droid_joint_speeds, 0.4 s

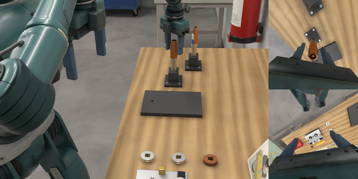R joints 103 18 -60 115 -63 114 -74, 285 -45 372, 0 0 -100, 0 100 0, 110. L joints 42 111 -60 105 101 -70 -120, 278 560 144, 0 0 -100, 89 -46 0, 55. Torso joints 448. Base. Camera 667 -611 695, -38 78 -51, 91 41 -4

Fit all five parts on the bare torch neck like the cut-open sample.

[0.00, 0.00, 0.00, 0.00, 0.00, 0.00, 0.00, 0.00, 0.05, 0.07, 0.16, 0.00, 0.08, -0.20, -0.02, 0.42, 0.000, 0.000, 0.000, 0.000]
